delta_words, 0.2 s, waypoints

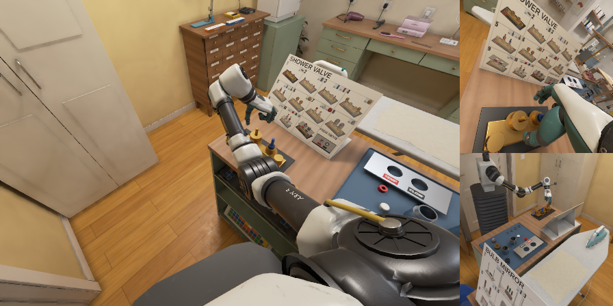R 115 495 573, 0 100 -1, 97 0 22, 69, tips 15 5 124, 24 89 125, 7 89 126, -10 40 66, -22 39 60. Base. Head -25 50. Camera 643, 0 77 63, 100 0 0

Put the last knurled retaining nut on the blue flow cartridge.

R right 0 tipaway 0 close 1t500500500i500500500m500501500r500500500l500500499 B499500492 E500500
